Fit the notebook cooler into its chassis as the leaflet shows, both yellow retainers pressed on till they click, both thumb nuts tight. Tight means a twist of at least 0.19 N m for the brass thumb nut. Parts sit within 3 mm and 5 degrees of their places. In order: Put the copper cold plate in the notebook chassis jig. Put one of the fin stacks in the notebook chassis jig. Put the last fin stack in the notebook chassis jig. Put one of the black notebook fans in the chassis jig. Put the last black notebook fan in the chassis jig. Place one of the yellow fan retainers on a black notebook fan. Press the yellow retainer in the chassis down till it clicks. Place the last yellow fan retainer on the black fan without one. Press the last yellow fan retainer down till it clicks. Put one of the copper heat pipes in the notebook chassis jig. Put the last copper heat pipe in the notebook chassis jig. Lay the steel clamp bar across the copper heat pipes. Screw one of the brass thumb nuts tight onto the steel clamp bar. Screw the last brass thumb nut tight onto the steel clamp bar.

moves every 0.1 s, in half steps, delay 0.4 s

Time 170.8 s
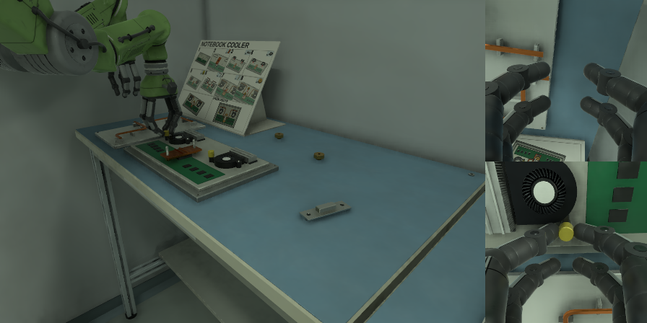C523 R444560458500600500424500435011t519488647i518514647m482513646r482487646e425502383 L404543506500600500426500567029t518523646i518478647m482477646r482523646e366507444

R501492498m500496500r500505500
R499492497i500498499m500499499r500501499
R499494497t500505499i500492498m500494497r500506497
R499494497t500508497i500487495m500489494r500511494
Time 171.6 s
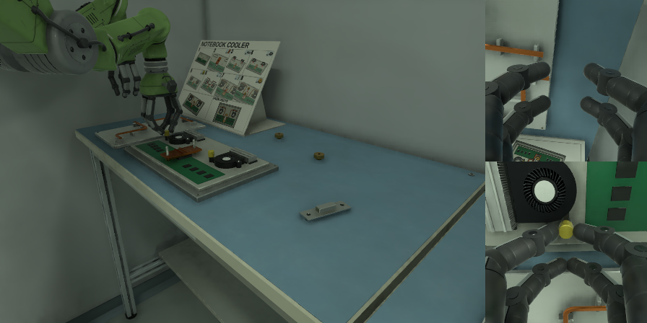C523 R444559458500600500424500435010t519487646i518514646m482507646r482494646e425502383 L404542506500600500426500567029t518523646i518478647m482477646r482523646e366507444

Lt500515504i500485504m500485504r500515504
Lt500530504i500467504m500467504r500533504
Lt500543500i500457500m500456500r500544500
Lt500535497i500462496m500463496r500538496
Lt500521496
Lt500509497
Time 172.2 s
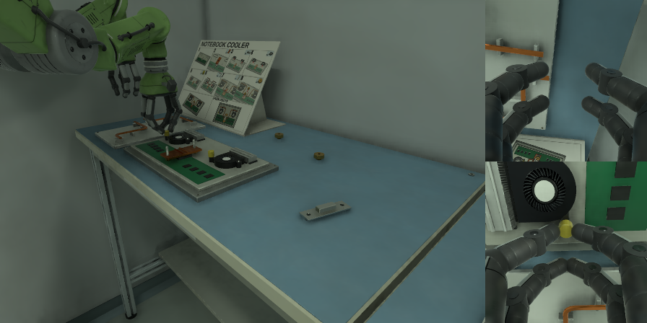C523 R444559458500600500424500435009t519487646i518513646m482506645r482495646e425502383 L404542506500600500426500567037t518527648i518474648m482473648r482526648e366507444

Lr500503499
hold
Lm500499500
Rt500504499i500494498m500495498r500505498
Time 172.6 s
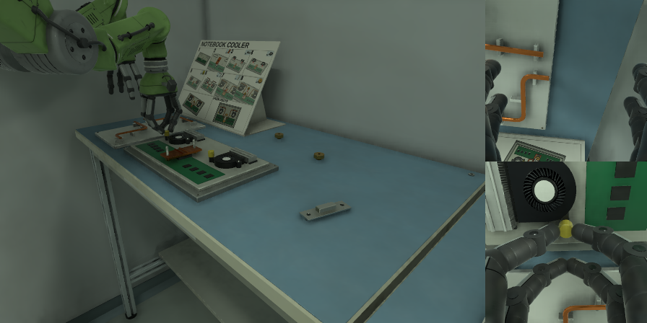C523 R444559458500600500424500435009t519488646i518513646m482506645r482495646e425502383 L404543506500600500426500567125t518571648i518429648m482430648r482571647e366507444

Rt500499500i500499500m500499500r500501500
Ri500501500m500501500r500499500
Rt500498500i500502500m500502500r500498500
Rt500498500i500502500m500502500r500498500
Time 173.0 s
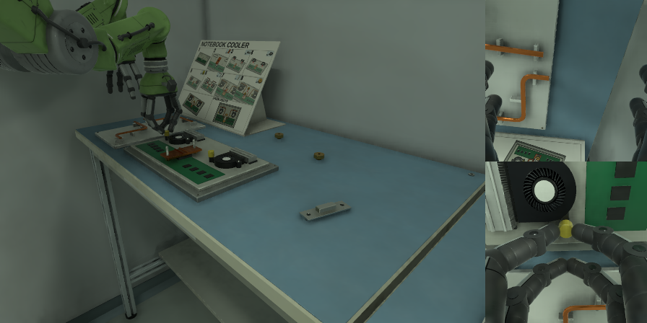C523 R444559458500600500424500435009t519487646i518513646m482506645r482495646e425502383 L404543506500600500426500567126t518575646i518426647m482426647r482574646e366507444

Rt500497500i500503500m500503500r500497500
Rt500496500i500505500m500509500r500490500
Ri500503500m500509500r500490500
hold
Rm500504501
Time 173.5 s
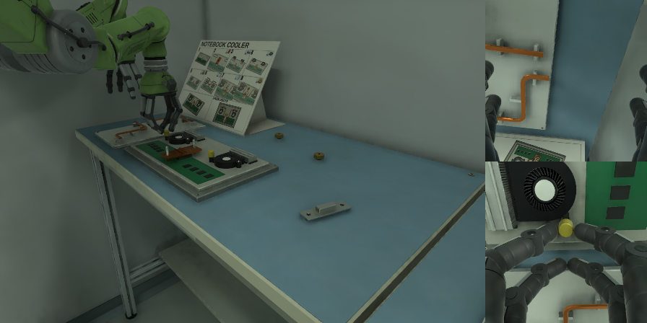C523 R444558458500600500424500435015t519485647i518515647m482509646r482492646e425502383 L404542506500600500426500567126t518575646i518426647m482426647r482574646e366507444

R502494496r500498501 L506500496t500493500i500506500m500506500r500494500
R502486496 L517504496500502500500t500488500i500511500m500511500r500488500
R502476494m500501500 L536512498500504500500t500488500i500511500m500511500r500488500e518496510
R508464491 L559524499500508500500t500490500i500510499m500511499r500489499e529494515
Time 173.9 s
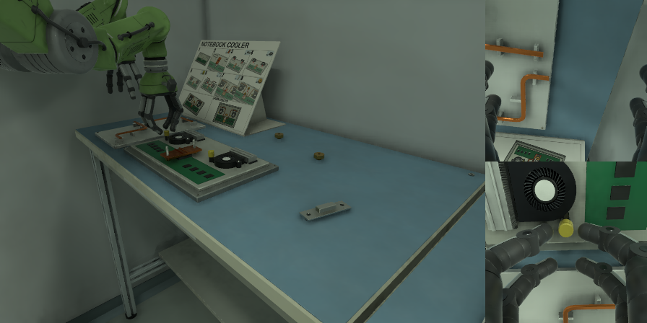C523 R444559458500600500424500435021t519481647i518519647m482517646r482483646e425502383 L404543506500600500426500567126t518575646i518426647m482426647r482574646e366507444

R525462474 L576532500500510500500t500493500i500510499m500511499r500489499e538496519
R547470453 L585536500502510501500t500495500i500511500m500511500r500488500e541498520
R565478436 L577536499503508499500t500496500i500512500m500512500r500487500
R578484425 L558536497501506498500t500494500i500512498m500513497r500487495
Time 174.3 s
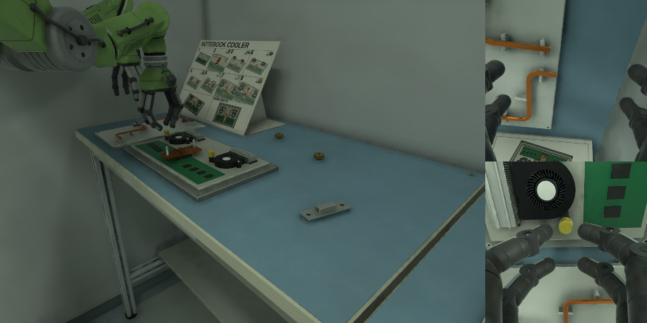C523 R444555457500600500424500435021t519481647i518519647m482519647r482481647e425501383 L410545506500600500427500569109t518562646i518437647m482437647r482562647e368507445

R582488418 L534530497501504498500t500493500i500512494m500512493r500487491
R582492418 L514524497t500491500i500513488m500513487r500487485
R583492418 L502516496t500491498i500513486m500512487r500488489
R583494418 Lt500491495i500511490m500511491r500489493
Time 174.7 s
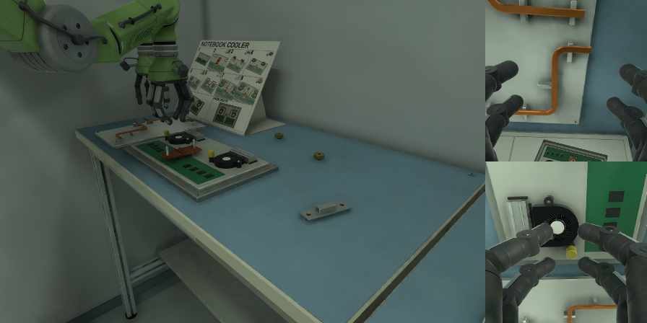C523 R455549447500600501424500435021t519481647i518519647m482519647r482481647e427500377 L426553506499600499432500574088t518555647i518451647m482451647r482548646e376506449

R583494418 Lt500491491i500510495m500510496r500490498
R583494418 Lt500490487i500509498m500509498r500489499
R585494419 Lt500488489i500511500m500511500r500494500
R583494418 Lt500490493i500505500m500505500r500495500
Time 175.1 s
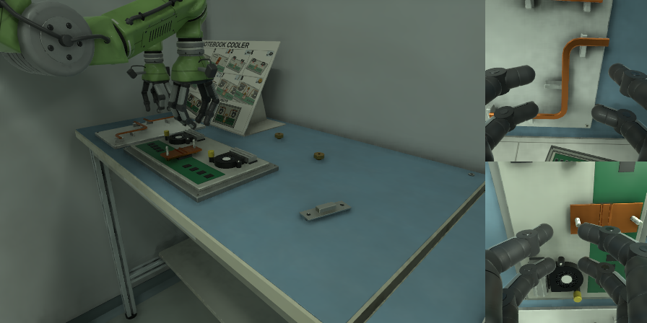C523 R473547430499600501424500435021t519481647i518519647m482519647r482481647e430500368 L429558506499600500433500574060t518544646i518468634m482468633r482531632e378506450

R583492418 Lt500492497i500505500m500505500r500496500
R583492418 Lt500495500i500503500
R583492420 Lt500495500
R583492420 Lt500493500
